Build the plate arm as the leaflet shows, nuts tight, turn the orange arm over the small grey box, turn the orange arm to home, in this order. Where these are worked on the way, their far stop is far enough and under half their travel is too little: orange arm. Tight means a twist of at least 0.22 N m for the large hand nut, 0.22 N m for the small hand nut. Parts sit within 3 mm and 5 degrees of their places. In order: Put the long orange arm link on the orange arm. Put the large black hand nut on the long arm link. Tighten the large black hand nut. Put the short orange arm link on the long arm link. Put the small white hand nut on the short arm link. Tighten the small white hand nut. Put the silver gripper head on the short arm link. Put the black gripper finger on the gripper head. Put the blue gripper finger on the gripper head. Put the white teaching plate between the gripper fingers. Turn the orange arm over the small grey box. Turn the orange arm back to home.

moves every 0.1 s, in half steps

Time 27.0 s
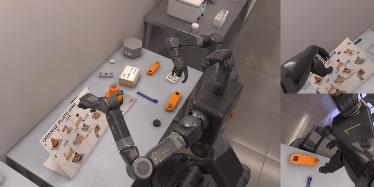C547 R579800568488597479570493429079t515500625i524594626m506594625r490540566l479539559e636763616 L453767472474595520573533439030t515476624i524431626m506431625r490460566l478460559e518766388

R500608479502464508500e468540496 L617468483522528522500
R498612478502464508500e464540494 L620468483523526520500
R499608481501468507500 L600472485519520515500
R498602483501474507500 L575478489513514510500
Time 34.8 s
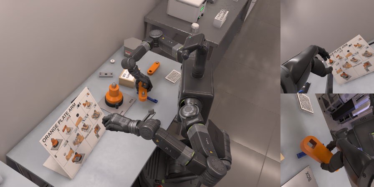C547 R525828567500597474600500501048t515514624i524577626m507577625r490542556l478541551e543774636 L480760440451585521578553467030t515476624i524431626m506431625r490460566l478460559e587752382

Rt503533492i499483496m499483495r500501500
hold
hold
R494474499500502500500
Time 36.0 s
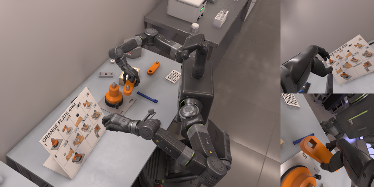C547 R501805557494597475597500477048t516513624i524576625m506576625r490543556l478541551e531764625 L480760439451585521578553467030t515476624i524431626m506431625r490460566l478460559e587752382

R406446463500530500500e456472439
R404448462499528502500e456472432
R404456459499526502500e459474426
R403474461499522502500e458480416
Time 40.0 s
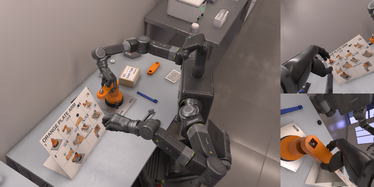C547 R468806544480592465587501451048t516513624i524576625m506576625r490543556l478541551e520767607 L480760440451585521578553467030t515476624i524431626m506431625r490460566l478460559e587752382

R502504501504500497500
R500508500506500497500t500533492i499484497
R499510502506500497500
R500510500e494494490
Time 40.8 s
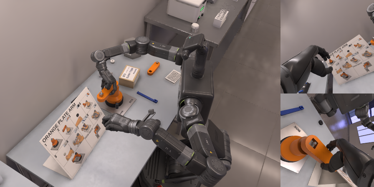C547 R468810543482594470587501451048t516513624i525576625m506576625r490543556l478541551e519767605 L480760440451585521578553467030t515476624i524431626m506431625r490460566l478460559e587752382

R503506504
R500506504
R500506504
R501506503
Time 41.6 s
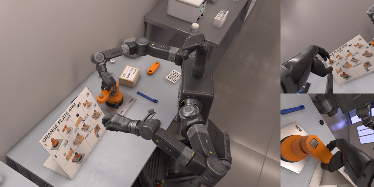C547 R468813543483594470587501452048t515514624i525576625m506576626r490543556l478541551e519768604 L480760439451585521578553467030t515476624i524431626m506431625r490460566l478460559e587752382

hold
hold
R501500503500500500500t500517498i499492499m500492498
R501498503t501500500i500499500m500499500
Rt500499500i500501500m500501500
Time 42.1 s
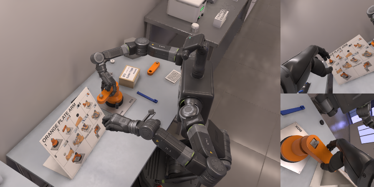C547 R468813543483594471587501451050t516512625i524577625m506577626r490543556l478541551e518768604 L480760439451585521578553467030t515476624i524431626m506431625r490460566l478460559e587752382

Rt500499500i500502500m500502500
Rt500499500i500502500m500502500
Rt500498500i500502500m500502500
Rt500494499i500508500m500507499r500499502l500499501
Rt499493499i500510500m500510499r500498506l501498505
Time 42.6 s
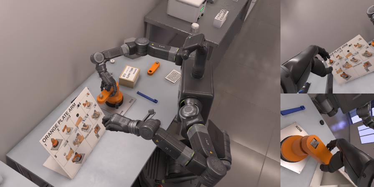C547 R468813544483594471588501452062t516507624i524584625m506584625r490542557l478541552e518768604 L480760439451585521578553467030t515476624i524431626m506431625r490460566l478460559e587752382

Rt499495500
Ri499503500m500504500
Rr500500502l500500502
Rt500501500r500500502
Rr500500502l500500502
Rr500500502
R502496501r500500502l500500502
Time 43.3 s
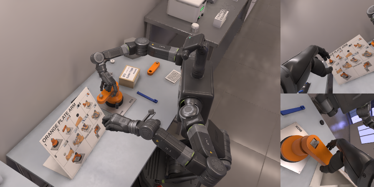C547 R468813544483594471588501452070t515504624i523589625m506590625r490541565l478539558e518768604 L480760439451585521578553467030t515476624i524431626m506431625r490460566l478460559e587752382

hold
hold
hold
R503482502t500497500i500502500m500502500
R509464500
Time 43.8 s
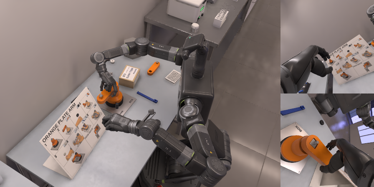C547 R468812543483594471588501452071t515504624i523590625m506590625r490541566l478539559e518768604 L480760439451585521578553467030t515476624i524431626m506431625r490460566l478460559e587752382

R526440494i500502500m500502500
R549434486503502499500e513466530
R578450475504502497500e519472540
R604482467507504495500e523486545
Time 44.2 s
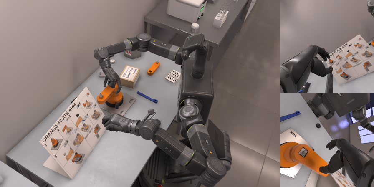C547 R474802541483595472587501451075t515502624i524592625m506592625r490541566l478539559e521762609 L480761439451585521578553467030t515476624i524431626m506431625r490460566l478460559e587752382

R616512462508504493500e521502540
R617530460511504492500e517508530
R616542462512504491500e509512517
R614546461513506489500e503512506
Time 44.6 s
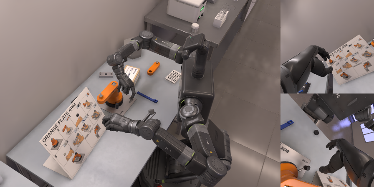C547 R496805534486597479586502449075t515502624i524592625m506592625r490541566l478539559e524763615 L481760440451585521578553467030t515476624i524431626m506431625r490460566l478460559e587752382

R611546462513506489500e501512503
R611546462512506491500e494510490
R613546463512506491500e491510483
R611548462510506490500e488510477
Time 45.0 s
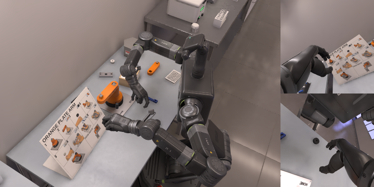C547 R520815525492599490584501445075t515502624i524592625m506592625r490541566l478539559e524765614 L481760439451585521578553467030t515476624i524431626m506431625r490460566l478460559e587752382

R607552464510504490500e484514468
R603558464510504490500e480520461
R597568467509504492500e480530459
R585576472507504492500e483538453
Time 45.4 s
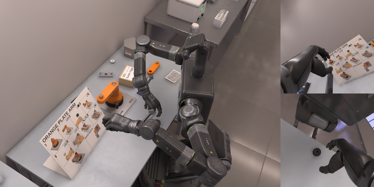C547 R538825519497600497582500443075t515502624i524592625m506592625r490541566l478539559e520768607 L481760439451585521578553467030t515476624i524431626m506431625r490460566l478460559e587752382

R555574483505502496500
R533564491
R513540498
hold
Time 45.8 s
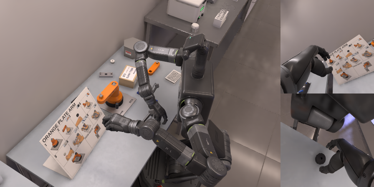C547 R549839516500600500581500442075t515502624i524592625m506592625r490541566l478539559e519775602 L481760439451585521578553467030t515476624i524431626m506431625r490460566l478460559e587752382

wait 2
R499498502
hold
R496498503
hold
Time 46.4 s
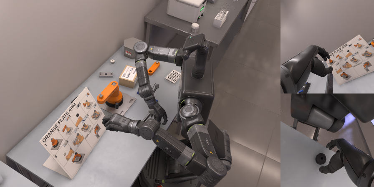C547 R548840516500600500581500442075t515502624i524592625m506592625r490541566l478539559e519775602 L481760439451585521578553467030t515476624i524431626m506431625r490460566l478460559e587752382

hold
R499500502
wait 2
R499522502501500498500t500504500i500497500m500497500
R498542503t500506500i500495500m500495500
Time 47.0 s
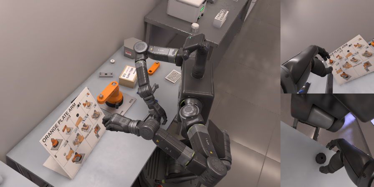C547 R548841516500600500581500442074t515502624i523591625m506591625r490541566l478539559e519776602 L481760439451585521578553467030t515476624i524431626m506431625r490460566l478460559e587752382

R498550503t500506500i500495500m500495500
R498540503t500505500i500495500m500495500
R499524502t500505500i500495500m500495500
Rt500505500i500495500m500495500e498498495
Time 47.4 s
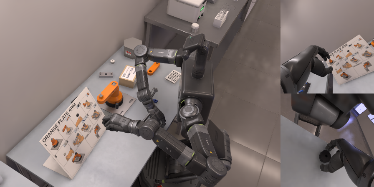C547 R548849516501600500581500442060t515510624i523584625m506584625r490541566l478539559e520781602 L481760439451585521578553467030t515476624i524431626m506431625r490460566l478460559e587752382

Rt500505500i500495500m500495500
Rt500504500i500495500m500495500
Rt500504500i500495500m500495500
Rt500504500i500495500m500495500
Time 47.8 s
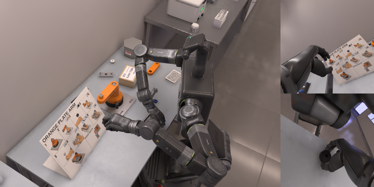C547 R548849516500600500581500442049t515514624i523578625m506579625r490541566l478539559e519780601 L481760439451585521578553467030t515476624i524431626m506431625r490460566l478460559e587752382

Rt500504500i500495500m500495500
Rt500499500i501500500m500495500
Rt500501500i500499500m500499500
Rt501510499i499496499m500497499r500500499l501500499
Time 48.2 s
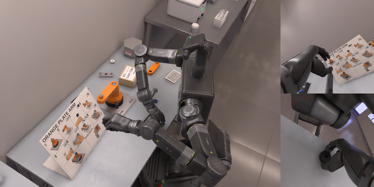C547 R548849516500600500581500442044t515515624i524575625m506574626r490541566l478539559e519780601 L481760439451585521578553467030t515476624i524431626m506431625r490460566l478460559e587752382

Rt502520497i499491499m500493498r500500497l501500497
Rt502524495i499489498m500490497
Ri499489498r500500497l501500497
Rt501523494i499487497m500487496r500500497
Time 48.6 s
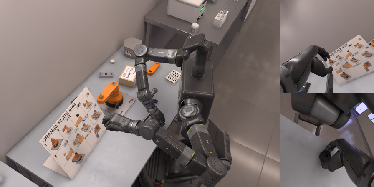C547 R548849516500600500581500442041t515519624i524574625m506574625r490541563l479539556e519780601 L481760439451585521578553467030t515476624i524431626m506431625r490460566l478460559e587752382

Rt501523495l500500498
Rr500500497l500500498
hold
R498490503i498488498r500501497l500501498
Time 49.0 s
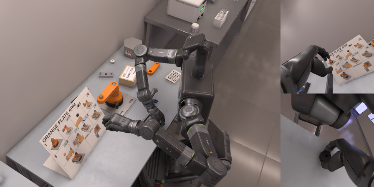C547 R548849516500600500581500442040t515518624i524573625m506574625r490540559l479539554e519780601 L481760439451585521578553467030t515476624i524431626m506431625r490460566l478460559e587752382

R494476506
R480456514
R462438527r499501498l500501499
R440426537500498500500
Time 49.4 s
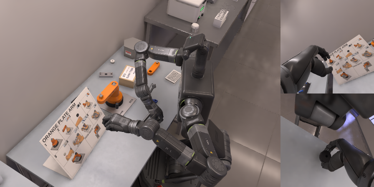C547 R543840519500600500581500442041t515518624i524574625m506574625r490542557l478541552e520776605 L481760439451585521578553467030t515476624i524431626m506431625r490460566l478460559e587752382

R422422548500496500500
R415424553500494500500e513456537
R411428556501494498500e511456529
R411430556501492498500e509460521
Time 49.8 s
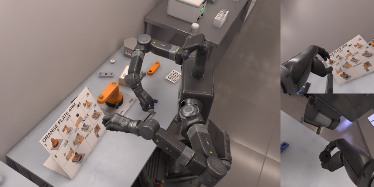C547 R527826529501600500583499445041t515518624i524574625m506574625r490542556l478541551e523768613 L481760440451585521578553467030t515476624i524431626m506431625r490460566l478460559e587752382

R410432557500492500500e507466513
R409430559502492501500e506468510
R409432559502492501500e502466501
R408432558502492501500
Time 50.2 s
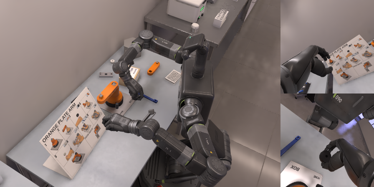C547 R509813540501600500586499450041t515518624i524574625m506574625r490542556l478541551e524762615 L481760439451585521578553467030t515476624i524431626m506431625r490460566l478460559e587752382

R408432558500492500500
R410434557500492500500
R408436558502492501500e485468469
R405446559502492501500e483470461
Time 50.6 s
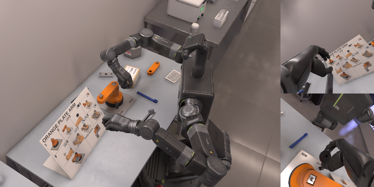C547 R491800551501600499589499454040t515518624i524574625m506574625r490542556l478541551e523757612 L480760439451585521578553467030t515476624i524431626m506431625r490460566l478460559e587752382

R401460561502494501500e479478452
R417490554502496501500e480494454
R444522538
R474536518503498502500
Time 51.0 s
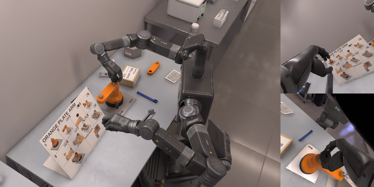C547 R477799560501600499590499456040t515518624i524574625m506574625r490542556l478541551e519755605 L480760439451585521578553467030t515476624i524431626m506431625r490460566l478460559e587752382

R492528507
R499508502
hold
hold
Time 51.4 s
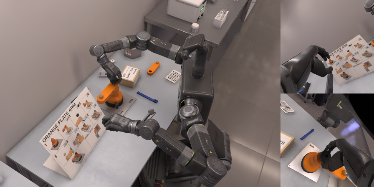C547 R477802561501600500590500457040t515518624i524574625m506574625r490542556l478541551e519756604 L480760439451585521578553467030t515476624i524431626m506431625r490460566l478460559e587752382

hold
hold
hold
R503498502
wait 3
R500502500
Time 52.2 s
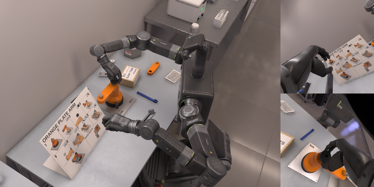C547 R477802561500600500590500457040t515518624i524574625m506574625r490542556l478541551e519756604 L480760439451585521578553467030t515476624i524431626m506431625r490460566l478460559e587752382

R501506498
R501510498
R502508501
R502506501
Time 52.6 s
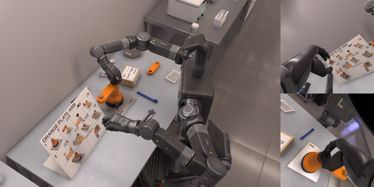C547 R477803560501600500590500457040t515518624i524574625m506574625r490542556l478541551e519757604 L480760439451585521578553467030t515476624i524431626m506431625r490460566l478460559e587752382

R502504501
R502506501
R503508504
R503510504
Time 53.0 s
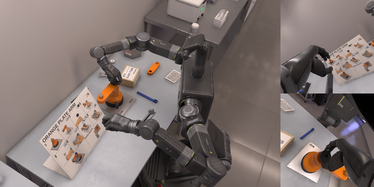C547 R477804560500600500590500457040t515518624i524574625m506574625r490542556l478541551e519758604 L480760439451585521578553467030t515476624i524431626m506431625r490460566l478460559e587752382

R501510503
Rt503524494r500501500l500501499
hold
hold
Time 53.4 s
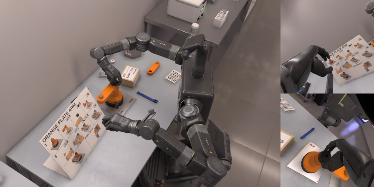C547 R477806560500600500590500457040t515518624i524574625m506574625r490543556l478542551e519759604 L481760439451585521578553467030t515476624i524431626m506431625r490460566l478460559e587752382

R499502502500508500500
R499502502500522500500
R499502502499558502500e523502549
R501502503499592502500
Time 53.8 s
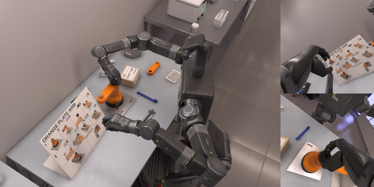C547 R477806560500600500578500437040t516518624i524574625m506574625r490543556l478542551e520759607 L480760439451585521578553467030t515476624i524431626m506431625r490460566l478460559e587752382

R500502504499616502500e558498601
R500502504498622499500
R501502503498624499500e572484593
R501502503500622500500
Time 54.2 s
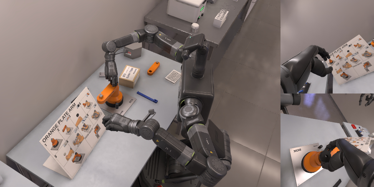C547 R477806560501600500519500402040t516518624i524574625m506574625r490543556l478542551e532758625 L481760440451585521578553466030t515476624i524431626m506431625r490460566l478460559e587752382

R501502503499614502500e564460561
R501502503499606502500e553448544
R501502503497596501500
R501502503498588499500e531438510
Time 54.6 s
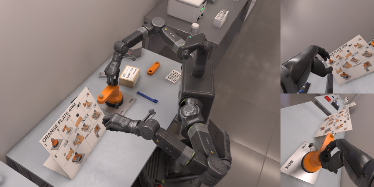C547 R477806560500600500450500413040t516518624i524574625m506573625r490543556l478542551e543749635 L481760439451585521578553467030t515476624i524431626m506431625r490460566l478460559e587751382

R502502501500582500500
R502502501500580500500
R502502501500578500500
R502502501500582500500
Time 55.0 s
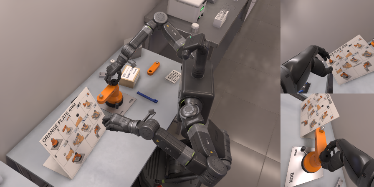C547 R477806560500600499410500457040t515518624i524574625m506574625r490543556l478542551e545739633 L481760439451585521578553467030t515476624i524431626m506431625r490460566l478460559e587752382

R500502500501588498500e472468459
R500502500501598498500
R500502500503608499500e448466425
R500500500503616499500
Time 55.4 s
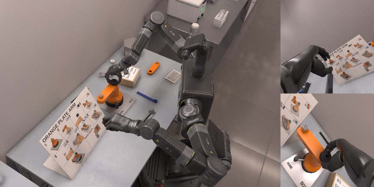C547 R477806560500600499402500521040t515518624i524573625m506574625r490543556l478542551e538733624 L481760440451585521578553467030t515476624i524431626m506431625r490460566l478460559e587752382

R500500500503620499500e438476398
R500500500501622498500
R500500500501622498500e446500401
R500500500501622498500
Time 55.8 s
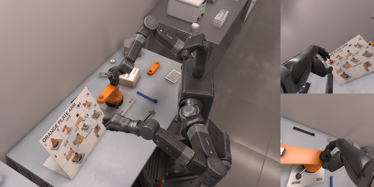C547 R477806560500600499448501585040t514518624i524573625m506574625r490543556l478542551e528730606 L481760439451585521578553467030t515476624i524431626m506431625r490460566l478460559e587752382

R500500500501620498500e461510411
R500500500501620498500
R500500500501622498500e470528435
R500500500501622498500
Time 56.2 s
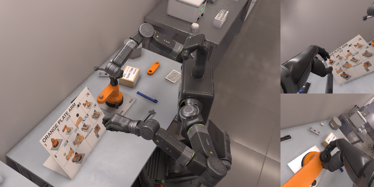C547 R477806560500600500524500597040t514518624i524573625m506574625r490543556l478542551e521734592 L481760439451585521578553467030t515476624i524431626m506431625r490460566l478460559e587752382

R500500500498606499500e482526462
R500500500498568499500
R500500500498528499500
R500500500
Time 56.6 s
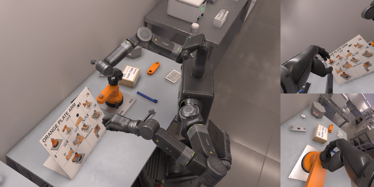C547 R477806560500600500560500580040t514518624i524573625m506574625r490543556l478542551e518737587 L481760439451585521578553467030t515476624i524431626m506431625r490460566l478460559e587752382

hold
Rt504521496i499489498m499489497
Rt502510499i500495499m500495499
R500502500500496500500t499500500i500501500m501500500
R500502500500486500500t500499500m500501500
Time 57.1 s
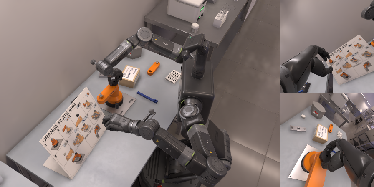C547 R477806560500600500560500580042t515518624i524574625m506574625r490543556l478542551e518737587 L481760439451585521578553467030t515476624i524431626m506431625r490460566l478460559e587752382

R500502500500474500500t500499500i500501500m500501500
R499500502498444499500t500498500i500502500m500502500e509478508
R499500502498412499500t499496500i500503500m500503500
R501498503500390500500t500492500i499509500m500509500r500499502l500498503
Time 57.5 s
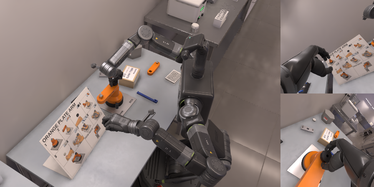C547 R476807560500600500538500593047t515516624i524577626m506577626r490543556l478542551e520734589 L480760439451585521578553467030t515476624i524431626m506431625r490460566l478460559e587752382

R503498502499382502500t500494500i499507500m500508499r500498506l500499503e530460549
R503498502499380502500t501497500m500504500r500499504l501498505
R501496503500380500500l501499503
R501498503500382500500m500499500r500500502l501498503e543484582
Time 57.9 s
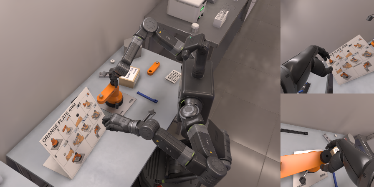C547 R477807560500600500453500588060t515509624i523584626m506585625r490541561l478540555e526728600 L481760439451585521578553467030t515476624i524431626m506431625r490460566l478460559e587752382

R501498503500382500500l501499503
R502500501498382499500r500500502e553506597
R501498503498382499500r500500502
R501498503497388501500r500500502l500500501e556524589
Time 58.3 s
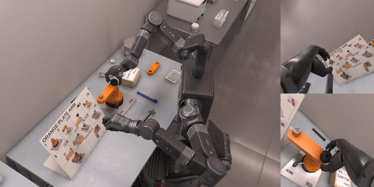C547 R477806560501600500404501528060t515509624i523584626m506584625r490541564l479539558e536728618 L481760439451585521578553467030t515476624i524431626m506431625r490460566l478460559e587752382

R501500503497392501500r500500502l500500501
R499500502497402501500
R498500503497412501500r500499501e529524542
R497498505497422501500r500499501
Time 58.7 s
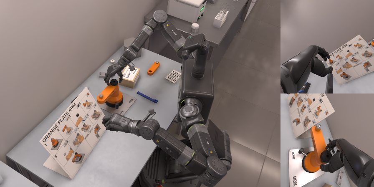C547 R477807560500600500407501462060t515509624i523584626m506584625r490541565l479539559e544734630 L481760439451585521578553467030t515476624i524431626m506431625r490460566l478460559e587752382

R497498505497426501500e508544527
R498498503500426500500
R498500503500422500500
R499500502500420500500
